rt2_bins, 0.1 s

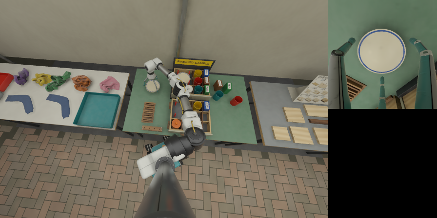R 716 -219 43, 0 0 -100, -39 -92 0, 175, tips 0 -97 200, 83 48 200, -83 48 200. Base. Camera 40 -24 1083, 33 -16 -93, -44 -90 0

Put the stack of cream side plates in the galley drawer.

0 128 128 123 128 128 128 0 128 130 128 126 127 128 130 127 128 128 128 128
